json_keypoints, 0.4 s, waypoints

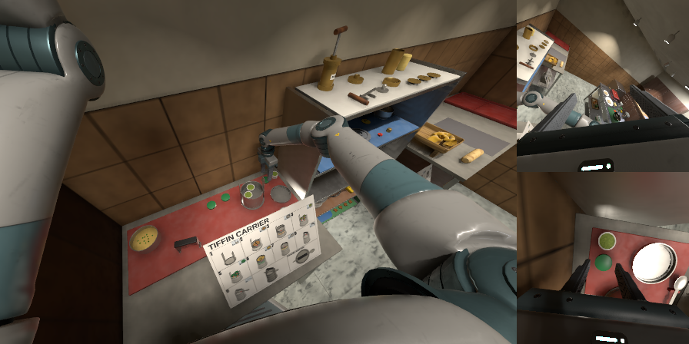R 748 -232 58, 0 0 -100, -97 -24 0, 60. L 342 -88 990, -23 -94 -25, -63 -5 77, 128. Head -15 48. Camera 134 -21 806, 64 -17 -75, -26 -97 0
{"right": {"points": [748.2, -232.7, 178.0, 786.7, -222.8, 57.9, 709.1, -241.9, 58.1]}, "left": {"points": [369.9, 25.3, 1019.8, 295.4, -91.0, 1047.7, 388.7, -84.2, 933.0]}, "head": [-0.261, 0.836]}

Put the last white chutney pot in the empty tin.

{"right": {"points": [759.1, -275.0, 167.6, 797.8, -265.7, 47.6, 719.8, -283.1, 47.7]}, "left": {"points": [369.8, 25.3, 1019.8, 295.2, -91.1, 1047.7, 388.5, -84.3, 933.0]}}
